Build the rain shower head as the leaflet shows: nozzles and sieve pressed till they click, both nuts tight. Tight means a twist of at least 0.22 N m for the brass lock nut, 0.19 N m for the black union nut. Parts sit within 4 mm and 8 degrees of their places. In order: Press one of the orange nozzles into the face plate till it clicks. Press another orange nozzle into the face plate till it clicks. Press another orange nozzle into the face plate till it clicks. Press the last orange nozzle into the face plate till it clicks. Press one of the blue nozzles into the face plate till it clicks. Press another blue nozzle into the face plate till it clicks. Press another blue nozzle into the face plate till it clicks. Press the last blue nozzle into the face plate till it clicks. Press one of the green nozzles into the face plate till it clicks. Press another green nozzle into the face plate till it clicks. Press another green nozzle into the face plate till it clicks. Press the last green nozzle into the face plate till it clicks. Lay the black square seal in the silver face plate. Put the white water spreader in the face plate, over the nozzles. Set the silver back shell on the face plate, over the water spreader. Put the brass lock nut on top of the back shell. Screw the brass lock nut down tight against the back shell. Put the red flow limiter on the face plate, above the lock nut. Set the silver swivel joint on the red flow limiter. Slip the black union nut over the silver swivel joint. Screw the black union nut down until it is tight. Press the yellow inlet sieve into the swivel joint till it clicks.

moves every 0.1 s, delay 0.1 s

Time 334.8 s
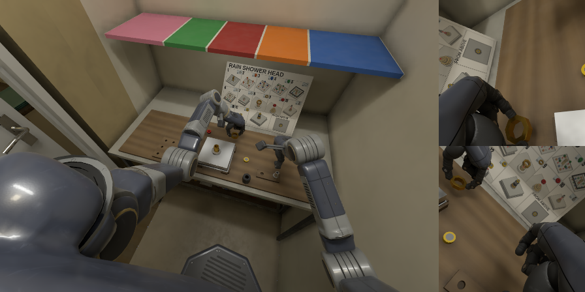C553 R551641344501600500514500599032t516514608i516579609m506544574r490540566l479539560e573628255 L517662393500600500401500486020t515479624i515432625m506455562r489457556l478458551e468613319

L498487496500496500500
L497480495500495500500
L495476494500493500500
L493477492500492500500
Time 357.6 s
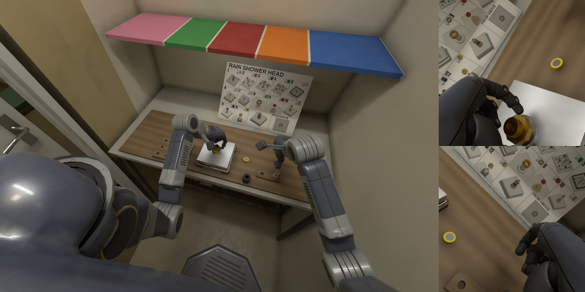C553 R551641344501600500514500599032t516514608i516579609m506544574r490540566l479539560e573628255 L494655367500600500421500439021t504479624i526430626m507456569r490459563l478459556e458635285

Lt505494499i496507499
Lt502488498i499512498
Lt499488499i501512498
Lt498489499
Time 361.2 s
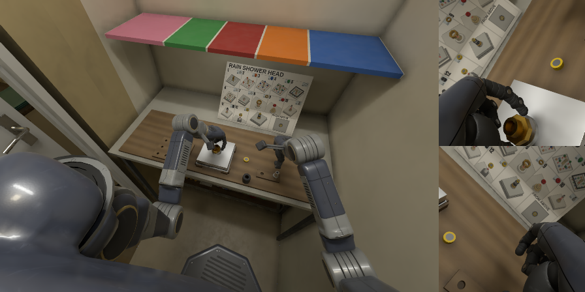C553 R551641344501600500514500599032t516514608i516579609m506544574r490540566l479539560e573628255 L494656367500600500421500439012t496474624i534437626m507456569r490459563l478459556e458635285

Lt515508500i484492500
Lt515506500i485495500
Lt510499499i491502499
Lt505492499i497509499
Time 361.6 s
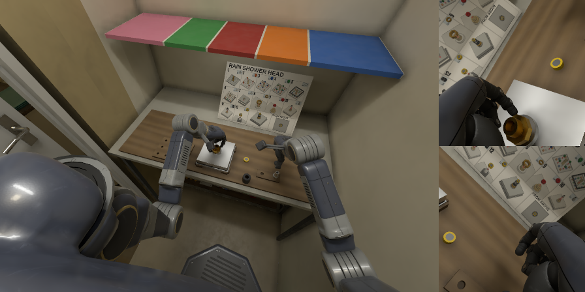C553 R551641344501600500514500599032t516514608i516579609m506544574r490540566l479539560e573628255 L494656367500600500421500439025t512482624i517428626m507456569r490459563l478459556e458635285

Lt502487498i500513498
Lt499489498i502512498
hold
Lt498490498
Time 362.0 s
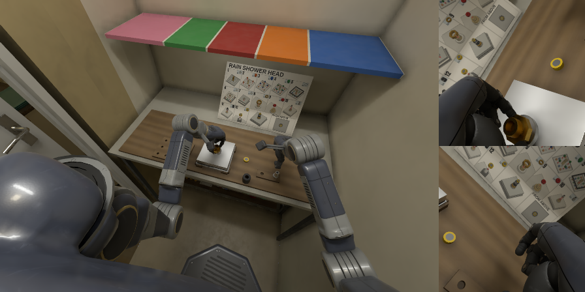C553 R551641344501600500514500599032t516514608i516579609m506544574r490540566l479539560e573628255 L494655367500600500421500439019t514478624i516432626m507456569r490459563l478459556e458635285

Li502511497
Lt498489498i502511497
Lt498489498i503511497
Lt498489498
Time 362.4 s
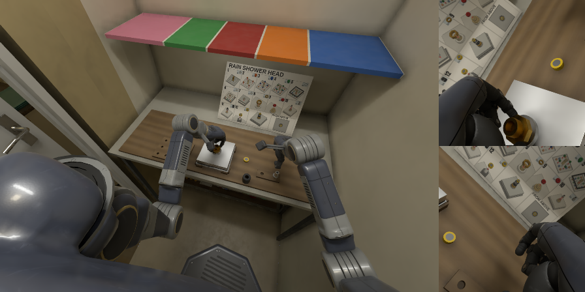C553 R551641344501600500514500599032t516514608i516579609m506544574r490540566l479539560e573628255 L494656367500600500421500439019t512478624i518432626m507456569r490459563l478459556e458635285

Lt498489498i502511497
hold
Lt498500501i501501500
Lt499503501i502498500
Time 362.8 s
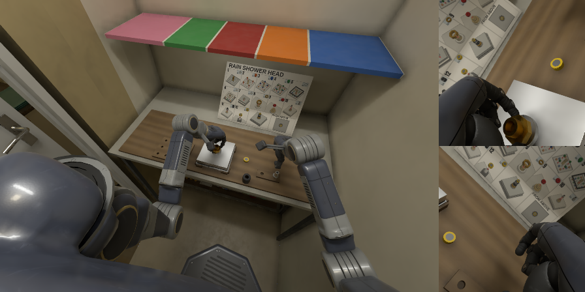C553 R551641344501600500514500599032t516514608i516579609m506544574r490540566l479539560e573628255 L494656367500600500421500439018t509478624i520433626m507456569r490459563l478459556e458635285

Lt499504500i502496500
Li500497500
Lt502503500i497497500
Lt505502500i495498500
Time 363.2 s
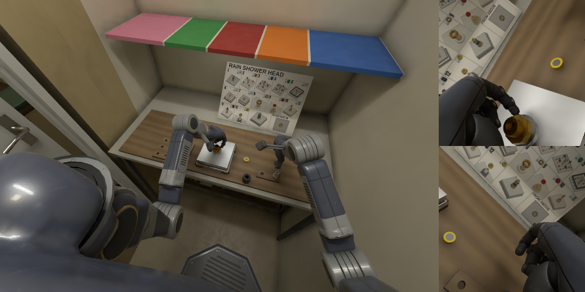C553 R551641344501600500514500599032t516514608i516579609m506544574r490540566l479539560e573628255 L494656367500600500421500439024t508481624i522429626m507456569r490459563l478459556e458635285

Lt506501500i494499500
Lt505499500i496502500
Lt503494499i499507499
Lt502488499i501512498
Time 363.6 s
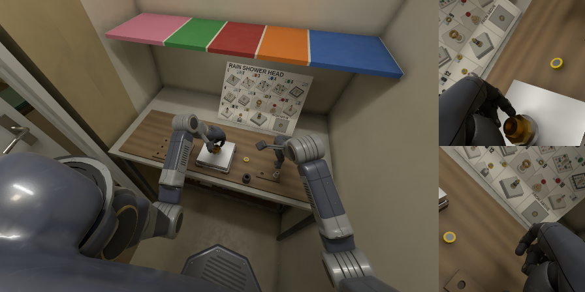C553 R551641344501600500514500599032t516514608i516579609m506544574r490540566l479539560e573628255 L494656367500600500421500439025t514482624i515428626m507456569r490459563l478459556e458635285

Lt501487498i501513497
Lt498489498
Li501512498
Li502512498
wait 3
Lt499489498i502512497
hold
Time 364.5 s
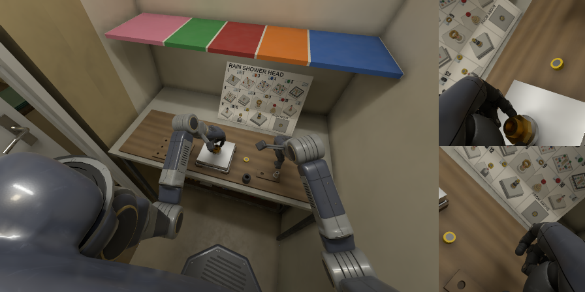C553 R551641344501600500514500599032t516514608i516579609m506544574r490540566l479539560e573628255 L494655367500600500421500439020t513479624i516431626m507456569r490459563l478459556e458635285

hold
Lt502493499i501508498
Lt501500500i500501499
Lt501505500i500496499
Li500497500
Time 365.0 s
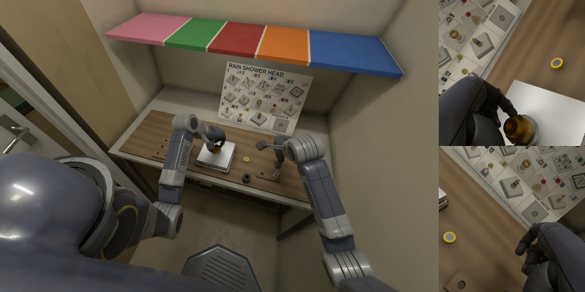C553 R551641344501600500514500599032t516514608i516579609m506544574r490540566l479539560e573628255 L494656367500600500421500439021t512479624i517430626m507456569r490459563l478459556e458635285

Li499498500
Lt501501500
Lt502500500i498500500
Lt499500500i500499500
Lt501499500i500498500m500500502r500500501l500500501
Lt501498501i499498500m500501505r500501503l501502503
Lt502498501
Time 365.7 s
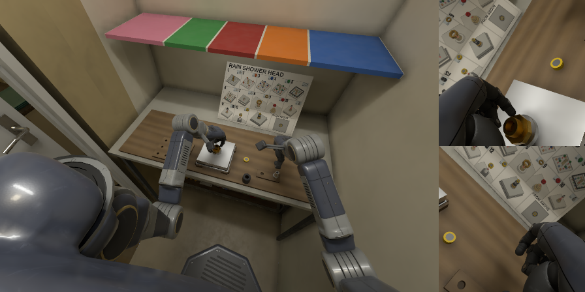C553 R551641344501600500514500599032t516514608i516579609m506544574r490540566l479539560e573628255 L494656367500600500421500439026t513483624i516427625m507456570r490459563l478459557e458635285

Lt501495500i499504500
Lt501495500i500505500l500500501
Lt500498500i500505500
Lt501500500
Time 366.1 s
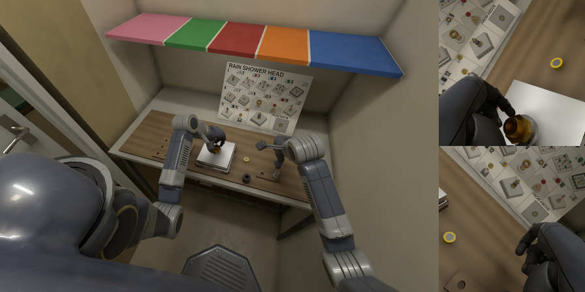C553 R551641344501600500514500599032t516514608i516579609m506544574r490540566l479539560e573628255 L494656367500600500421500439022t515480624i515428625m507457574r490460566l479461559e458635285

Lt501496499i501504499l500500499
Lt501490498i501508498m500500497r500500497l500500497
Li501508498l501500497
Lm500500497r500500497
Lm500500497r500500497l501499498
Li501508499m500500497l500500498
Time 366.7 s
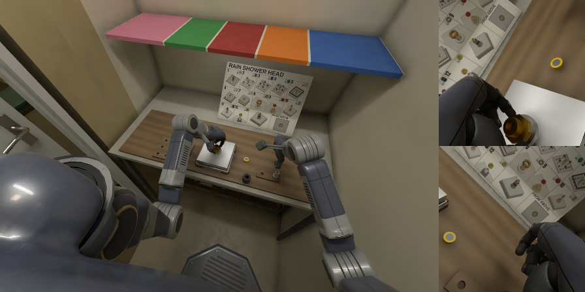C553 R551641344501600500514500599032t516514608i516579609m506544574r490540566l479539560e573628255 L494656367500600500421500439020t515479624i515430625m507457571r490460563l479461557e458635285

Lm500500497r500500497l500500498
Lm500500497r500499497l500500498
hold
Lt501494499i500505499m500500497r500499498l500499498
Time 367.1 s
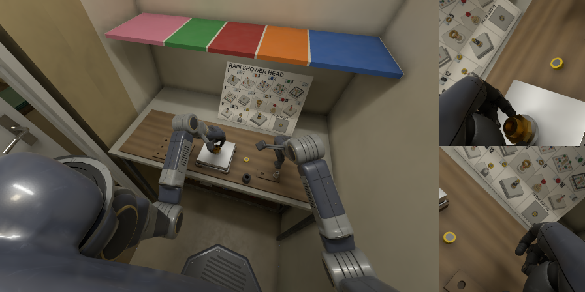C553 R551641344501600500514500599032t516514608i516579609m506544574r490540566l479539560e573628255 L494656367500600500421500439020t515479624i515430626m507457567r490459559l479460554e458635285

Lt501496499i500503499m500499498r500499499l500499499
Lm500499500r500499500l500499500
Lm500500502r500500502l500500501
Lt501495500l500500502
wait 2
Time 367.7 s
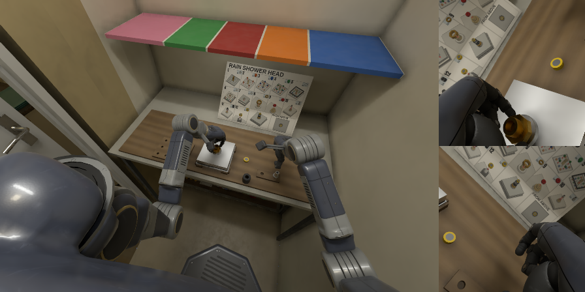C553 R551641344501600500514500599032t516514608i516579609m506544574r490540566l479539560e573628255 L494656367500600500421500439021t515479624i515430625m507456567r490458560l478459554e458635285

Li501505499m500500501r500500501
Lt500504500i500496500m500500502r500500502l500500501
Lt500505500i500495500m500500503l500501502
Lm500500503r500500502
Lm500500503r500500502l501500502
Lr500500502
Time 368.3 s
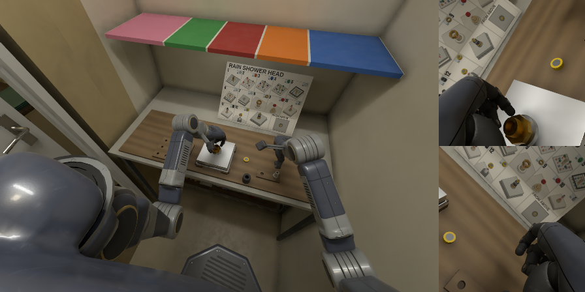C553 R551641344501600500514500599032t516514608i516579609m506544574r490540566l479539560e573628255 L494656367500600500421500439026t514483624i515426625m507456569r490458562l478460556e458635285

Lt500499500i500501500m500500502r500500502
Lt500496499i500505499l500500501
Lt501490499i501510499
Lt501487498i501513498r500500501l500500501
Lt498489499i502511499m500500501
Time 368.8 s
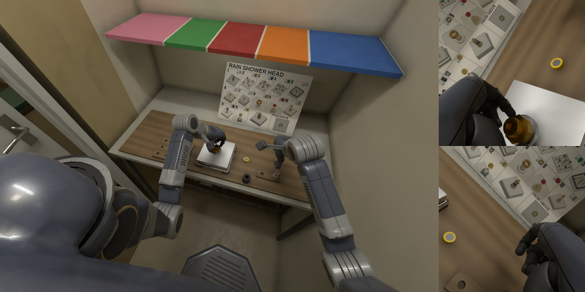C553 R551641344501600500514500599032t516514608i516579609m506544574r490540566l479539560e573628255 L494656367500600500421500439021t515480624i515430625m507457572r490459565l479460558e458635285

Lt497490498l500500501
Lt496489498i503510498
Lt496489498i505510497r500500501
Lt495488498i506511497
Lt495487499i506512498
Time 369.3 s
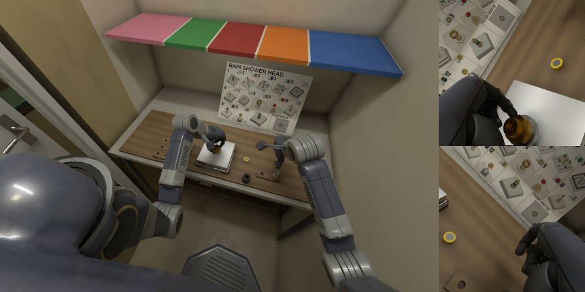C553 R551641345501600500514500599032t516514608i516579609m506544574r490540566l479539560e573628255 L494655367500600500421500439018t510478624i519431625m507457573r490459565l479460559e458635285

Lt495486499i505512498
Lt497486500i503513498
Lt499487499m500499501
Lt496499500i504501500
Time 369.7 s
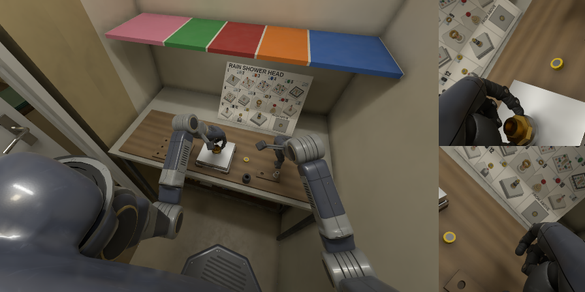C553 R551641344501600500514500599032t516514608i516579609m506544574r490540566l479539560e573628255 L494655367500600500421500439013t501474624i528435625m507457573r490459566l479460559e458635285

Lt495503500i505498500
Lt495504500i504497500
Lt500506500i499494500
Lt509508500i491492500
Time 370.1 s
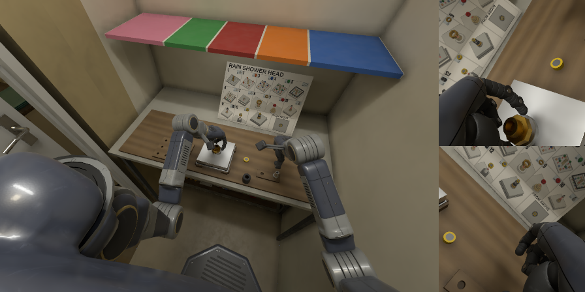C553 R551641344501600500514500599032t516514608i516579609m506544574r490540566l479539560e573628255 L494656367500600500421500439013t494474624i535435625m507456574r490459566l479460559e458635285

Lt517509500i485492500
Lt517507500i484494500
Lt511501499i489500499
Lt505494499i495507499
